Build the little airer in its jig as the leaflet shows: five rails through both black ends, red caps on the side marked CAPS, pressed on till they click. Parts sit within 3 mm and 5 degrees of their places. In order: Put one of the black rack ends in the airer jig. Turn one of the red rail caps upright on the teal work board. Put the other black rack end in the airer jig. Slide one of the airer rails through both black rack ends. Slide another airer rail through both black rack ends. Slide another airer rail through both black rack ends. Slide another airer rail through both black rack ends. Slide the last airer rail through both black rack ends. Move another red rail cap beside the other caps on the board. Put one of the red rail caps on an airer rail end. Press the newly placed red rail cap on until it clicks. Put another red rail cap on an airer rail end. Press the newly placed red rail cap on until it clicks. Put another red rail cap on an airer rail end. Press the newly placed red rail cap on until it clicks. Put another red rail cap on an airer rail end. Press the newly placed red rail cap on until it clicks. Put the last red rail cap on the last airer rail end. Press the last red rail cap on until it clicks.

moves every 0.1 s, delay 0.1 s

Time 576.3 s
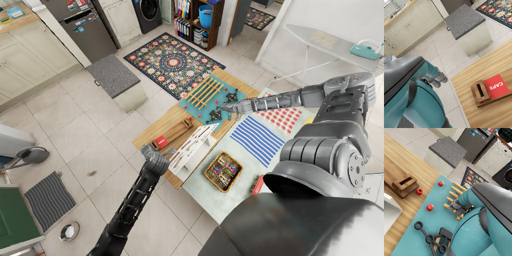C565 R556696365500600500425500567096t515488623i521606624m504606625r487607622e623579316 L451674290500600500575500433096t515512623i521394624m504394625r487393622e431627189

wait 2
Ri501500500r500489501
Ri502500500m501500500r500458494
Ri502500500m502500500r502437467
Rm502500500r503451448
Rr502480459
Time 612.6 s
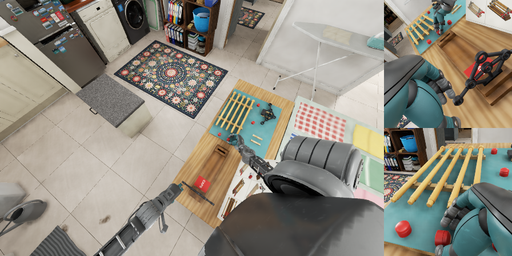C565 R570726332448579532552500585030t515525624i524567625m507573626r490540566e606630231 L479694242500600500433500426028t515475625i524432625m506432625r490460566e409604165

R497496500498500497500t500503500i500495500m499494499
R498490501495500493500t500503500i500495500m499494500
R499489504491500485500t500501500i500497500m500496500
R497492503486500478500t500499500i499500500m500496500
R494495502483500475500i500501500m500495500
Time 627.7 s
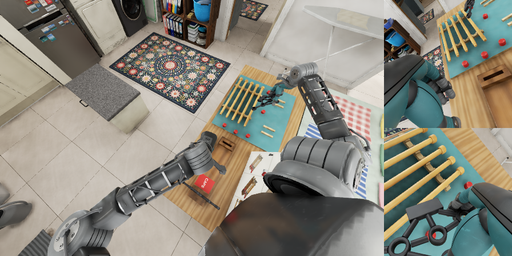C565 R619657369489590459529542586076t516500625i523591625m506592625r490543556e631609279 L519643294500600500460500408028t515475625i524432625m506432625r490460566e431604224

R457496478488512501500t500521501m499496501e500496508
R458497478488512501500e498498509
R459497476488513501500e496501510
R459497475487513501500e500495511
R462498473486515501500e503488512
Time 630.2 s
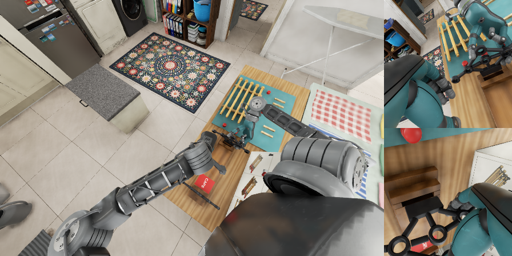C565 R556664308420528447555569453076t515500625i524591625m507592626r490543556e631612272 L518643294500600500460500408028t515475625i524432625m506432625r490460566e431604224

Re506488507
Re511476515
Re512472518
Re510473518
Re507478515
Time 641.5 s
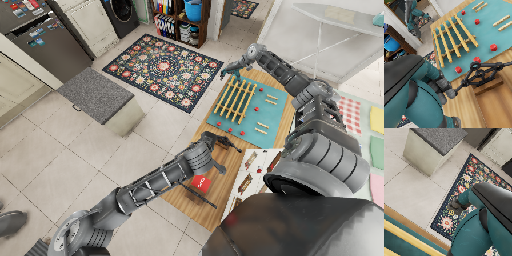C565 R560658409512599493413514547096t515488623i524606624m507606625r490540566e607594321 L516643291500600500460500408028t515475625i524432625m506432625r490460566e428603221

R472500506500497500500 B494499484
R470500506501496501500 B494499483
R470500505500496500500 B494498483
R469500505500497500500 B494498483
R469499505500497500500 B494498483
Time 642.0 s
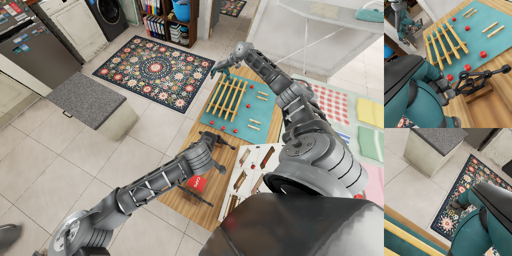C565 R546656414513599494410514541096t515488623i524606624m507606625r490540566e598598328 L518641293500600500461500408028t515475625i524432625m506432625r490460566e430602223

R470501503500497500500 B494498482
R470500503500496500500 B494498483
R471500503500496500500 B494498484
R472500503501497500500 B494499484
R474500501501498500500 B495498485
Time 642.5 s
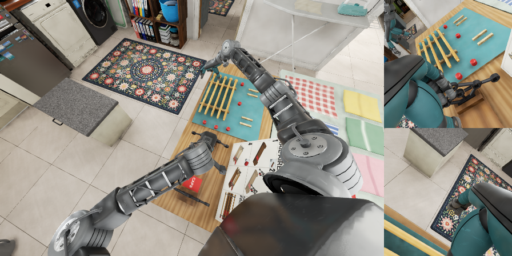C566 R533655413513599495408514535096t515488623i524606624m507606625r490540566e587599328 L522640289500600500460500408028t515475625i524432625m506432625r490460566e433601220

R476500500500498500500 B496498486
R479498503500497500500 B496499488
R480500500 B496498489
R483501499500498500500 B497498491
R488499501 B497499492
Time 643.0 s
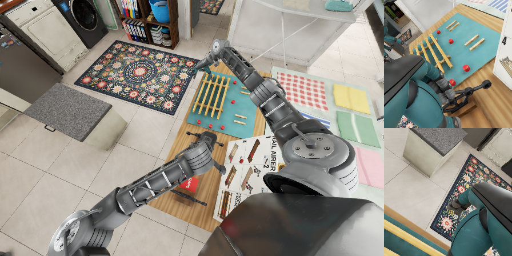C565 R516658417513599495406514531096t515488623i524606624m507606625r490540566e573603334 L517643293500600500461500408028t515475625i524432625m506432625r490460566e429604223

R489500500500499500500 B498500494
R492500500500499500500 B499500496
hold
R499500501
hold
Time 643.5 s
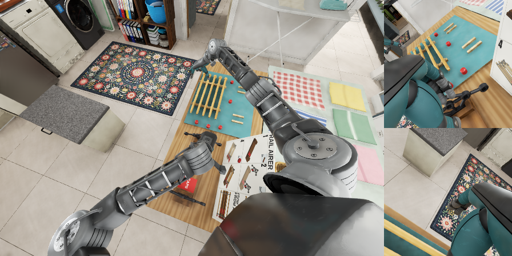C565 R511658417513599496405514529096t515488623i524606624m507606625r490540566e568602335 L517643293500600500461500408028t515475625i524432625m506432625r490460566e429604223

hold
hold
hold
R500502500 L500502500
R500507500e500507500 L500507500e500507500
R500515500e500516500 L500515500e500516500
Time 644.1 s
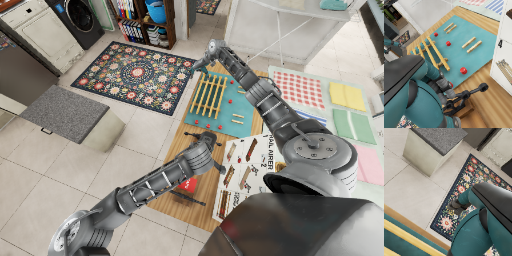C565 R511658417513599496405514529096t515488623i524606624m507606625r490540566e568602335 L517644293500600500461500408028t515475625i524432625m506432625r490460566e429604223

R500522499e500521500 L500522499e500521500
R500523500e499521500 L500523500e500522499
R500521500e500520500 L500521500e500520500
R500514500e501518500 L500514500e500517501
R501506500e501509500 L500506500e499508502
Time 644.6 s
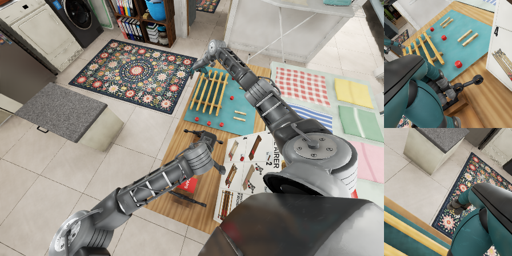C565 R513659416513599496405514529096t515488623i524606624m507606625r490540566e569602335 L519645293500600500461500408028t515475625i524432625m506432625r490460566e432604222

Le500501501
hold
hold
hold
L500500500
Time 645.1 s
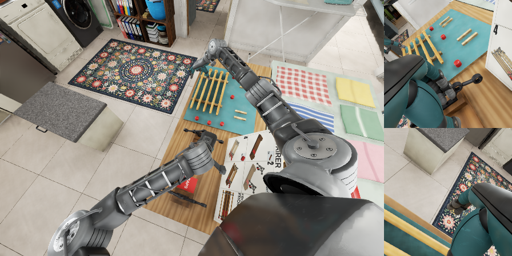C565 R511660417513599496405514529096t515488623i524606624m507606625r490540566e567605335 L516646293500600500461500408028t515475625i524432625m506432625r490460566e428606223

hold
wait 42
Re503495502
Re506491504
Re506490505
R500500500e506489504
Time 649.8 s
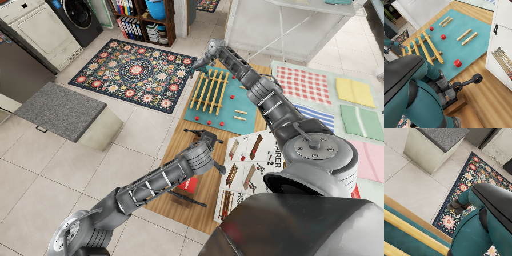C565 R511660417513599496405514529096t515488623i524606624m507606625r490540566e569603336 L516646293500600500461500408028t515475625i524432625m506432625r490460566e428606223

Re506488504
Re504489504
Re504490503
hold
hold
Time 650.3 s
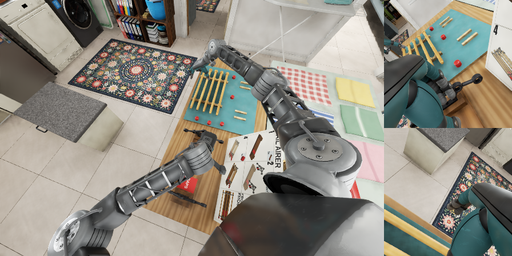C565 R511660417513599496405514529096t515488623i524606624m507606625r490540566e571597338 L516646293500600500461500408028t515475625i524432625m506432625r490460566e428606223

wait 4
Rt500511502i500492501m500493500
Rt500518502i500486501m500487500
Rt500516501i500487500m500487500
Rt500512500i500489500m500487500
Rt500513500i500488500m500488500
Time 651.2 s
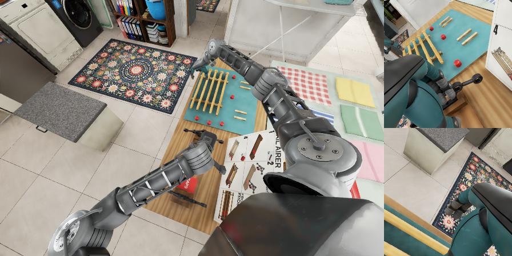C565 R511660417513599496405514529075t515503625i524592625m507595625r490540566e571596338 L516646293500600500461500408028t515475625i524432625m506432625r490460566e428606223

Rt500516500i500487500m500488500
Rt500513500i500488500m500488500
Rt500510500i500488500m500488500
Rt500502500i500495500m500489500
Rt500502500i500495500m500495500
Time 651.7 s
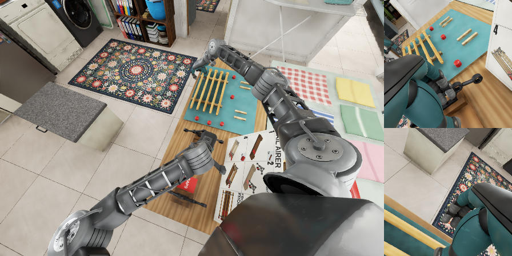C565 R511660417513599496405514529037t515523625i524573625m507575625r490540566e571596338 L516646293500600500461500408028t515475625i524432625m506432625r490460566e428606223

Ri500498500m499500500
Rt500508498i499495499m499498499r500500498
Rt500503500i500498500m500498500r500500499
Rt500507498i500496499m500495499r500500498
Rt500497501i500501501m500500501r500500501
